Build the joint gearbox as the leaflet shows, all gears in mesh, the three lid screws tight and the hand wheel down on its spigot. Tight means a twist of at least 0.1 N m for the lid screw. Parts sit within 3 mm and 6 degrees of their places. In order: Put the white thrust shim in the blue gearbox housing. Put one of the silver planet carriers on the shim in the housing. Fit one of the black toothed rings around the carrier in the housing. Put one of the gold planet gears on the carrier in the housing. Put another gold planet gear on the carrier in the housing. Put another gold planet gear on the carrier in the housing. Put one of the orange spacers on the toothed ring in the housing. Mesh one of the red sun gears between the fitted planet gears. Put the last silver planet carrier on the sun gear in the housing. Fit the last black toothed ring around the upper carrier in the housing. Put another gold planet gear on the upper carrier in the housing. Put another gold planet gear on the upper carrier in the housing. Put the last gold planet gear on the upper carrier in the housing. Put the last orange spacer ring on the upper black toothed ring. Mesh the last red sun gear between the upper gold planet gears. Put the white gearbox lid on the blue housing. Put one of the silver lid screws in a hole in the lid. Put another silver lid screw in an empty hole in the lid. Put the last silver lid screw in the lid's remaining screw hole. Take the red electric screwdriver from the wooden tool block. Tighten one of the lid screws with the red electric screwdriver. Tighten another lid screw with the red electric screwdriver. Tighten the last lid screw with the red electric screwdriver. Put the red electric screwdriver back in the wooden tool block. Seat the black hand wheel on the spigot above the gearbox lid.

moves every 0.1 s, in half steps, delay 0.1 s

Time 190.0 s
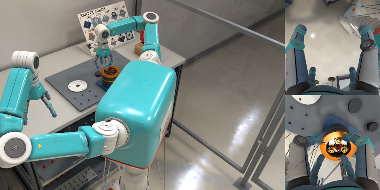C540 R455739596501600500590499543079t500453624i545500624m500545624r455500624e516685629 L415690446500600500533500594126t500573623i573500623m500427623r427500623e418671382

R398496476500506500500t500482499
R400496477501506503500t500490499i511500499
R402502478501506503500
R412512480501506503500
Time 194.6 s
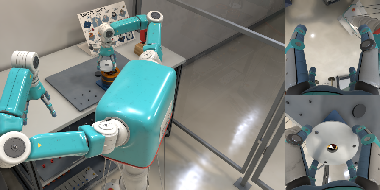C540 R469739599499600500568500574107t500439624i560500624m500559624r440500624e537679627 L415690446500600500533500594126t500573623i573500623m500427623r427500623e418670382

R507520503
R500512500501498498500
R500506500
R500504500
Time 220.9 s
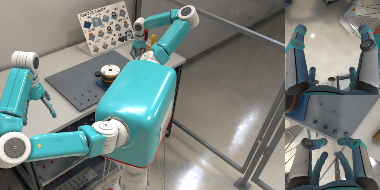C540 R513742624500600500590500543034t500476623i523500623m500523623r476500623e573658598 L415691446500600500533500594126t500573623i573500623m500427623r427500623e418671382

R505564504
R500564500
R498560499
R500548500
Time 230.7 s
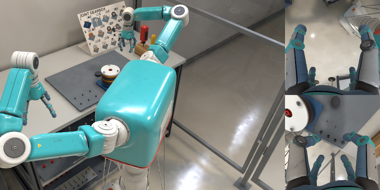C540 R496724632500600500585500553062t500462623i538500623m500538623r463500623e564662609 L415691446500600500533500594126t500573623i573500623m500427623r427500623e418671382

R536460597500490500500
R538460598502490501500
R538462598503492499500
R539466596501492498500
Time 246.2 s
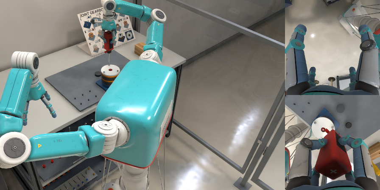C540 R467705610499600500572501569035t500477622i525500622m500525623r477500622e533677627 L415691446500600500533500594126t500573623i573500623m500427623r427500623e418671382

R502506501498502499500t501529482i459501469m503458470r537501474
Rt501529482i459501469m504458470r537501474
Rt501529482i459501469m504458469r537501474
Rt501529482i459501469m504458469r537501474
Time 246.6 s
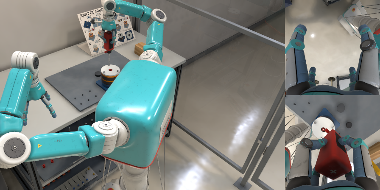C540 R467705610499600499572501569035t500477622i525500622m500525623r477500622e533677627 L415691446500600500533500594126t500573623i573500623m500427623r427500623e418671382

R500504500t501529482i459501469m504458469r537501474
Rt501529482i459501469m504458469r537501474
Rt501529482i459501469m504458469r537501474
R502506501t501529482i459501469m504458469r537501474
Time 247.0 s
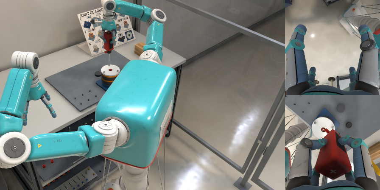C540 R467705610500600499572501569035t500477622i525500622m500525623r477500622e533677627 L415691446500600500533500594126t500573623i573500623m500427623r427500623e418671382

Rt501529482i459501469m504458469r537501474
R500504500t501529482i459501469m504458469r537501474
Rt501529482i459501469m504458469r537501474
R499506502500502500500t501529482i459501469m504458470r537501474
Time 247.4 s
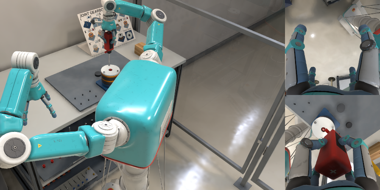C540 R467705610500600499572501569035t500477622i525500622m500525623r477500622e533677627 L415691446500600500533500594126t500573623i573500623m500427623r427500623e418671382

R500496500500500500500t501529482i459501469m504458470r537501474
Rt501529482i459501469m504458470r537501474
Rt501529482i459501469m504458469r537501474
Rt501529482i459501468m504458469r537501474
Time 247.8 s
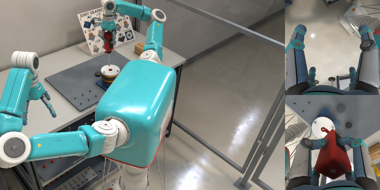C540 R467705610500600499571501570035t500477622i525500622m500525623r477500622e533677627 L415691446500600500533500594126t500573623i573500623m500427623r427500623e418671382

Rt501529482i459501469m504458469r537501474
Rt501529482i459501469m504458469r537501474
Rt501529482i459501469m504458469r537501474
R503482499t501529482i459501469m504458469r537501474
R502454496t501529482i459501469m504458469r537501474
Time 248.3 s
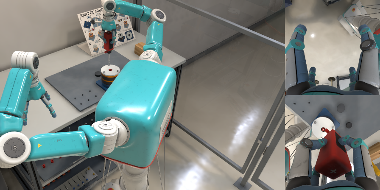C540 R467705610500600499572501570035t500477622i525500622m500525623r477500622e533677627 L415691446500600500533500594126t500573623i573500623m500427623r427500623e418671382

R497440474t500530481i460500471r539500472
R486462436e453490500
R478492421e450490498
R477506427e455490496
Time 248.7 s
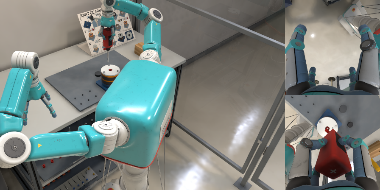C540 R465698602499600499572501569035t500477622i525500622m500525623r476500622e524676627 L415691446500600500533500594126t500573623i573500623m500427623r427500623e418670382

R484508444e467490495
R492506465e481496498
R497506483e492498498
R500506496e498500499
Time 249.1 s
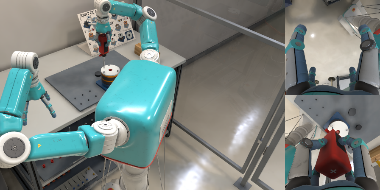C540 R462700591500600499572501569035t500477622i525500622m500525623r476500622e519675626 L415691446500600500533500594126t500573623i573500623m500427623r427500623e418671382

hold
R503498499
L503498499
hold
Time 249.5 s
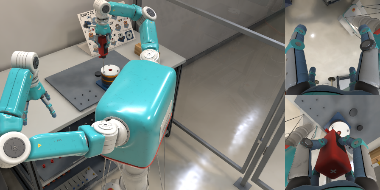C540 R462702591500600499572501569035t500477622i525500622m500525623r476500622e519675626 L415691446500600500533500594126t500573623i573500623m500427623r427500623e418671382

hold
R500496500
R502500501
R502504501499500497500
R502504501
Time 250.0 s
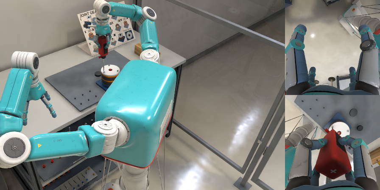C540 R462702591500600499572501569035t500477622i525500622m500525623r476500622e519675627 L415691446500600500533500594126t500573623i573500623m500427623r427500623e418671382

R501502498
R503500499
R503500499
R503500499
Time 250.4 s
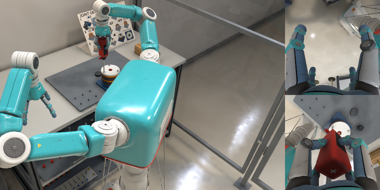C540 R462704591501600499572500569035t500477622i525500622m500525623r477500622e519676627 L415691446500600500533500594126t500573623i573500623m500427623r427500623e418671382

R503496499
hold
hold
hold
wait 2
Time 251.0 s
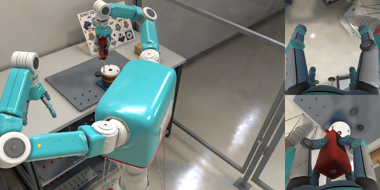C540 R462704591501600499572500569035t500477622i525500622m500525623r476500622e520676627 L415691446500600500533500594126t500573623i573500623m500427623r427500623e418671382

hold
R502498501
R502502501
R501502498
R501504498
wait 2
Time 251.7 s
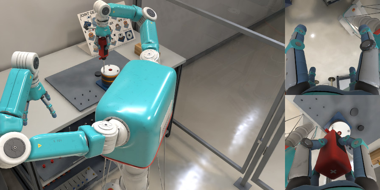C540 R462704591500600499572501569035t500477622i525500622m500525623r477500622e520676627 L415691446500600500533500594126t500573623i573500623m500427623r427500623e418671382

R502504501
hold
hold
R502504501500502500500
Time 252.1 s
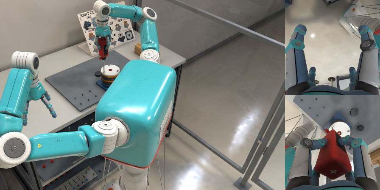C540 R462704591500600499572501569035t500477622i525500622m500525623r477500622e520676627 L415691446500600500533500594126t500573623i573500623m500427623r427500623e418671382

hold
hold
R501504498
R501506498
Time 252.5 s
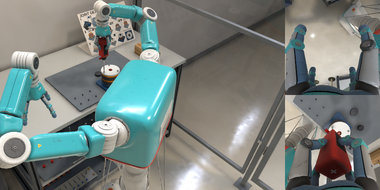C540 R462704591500600499573501569035t500477622i525500622m500525623r477500622e520676627 L415691446500600500533500594126t500573623i573500623m500427623r427500623e418671382

hold
R502504501
hold
hold
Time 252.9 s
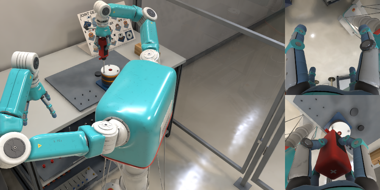C540 R462704591500600499573501569035t500477622i525500622m500525623r477500622e520676627 L415691446500600500533500594126t500573623i573500623m500427623r427500623e418671382

hold
hold
R501506498
hold
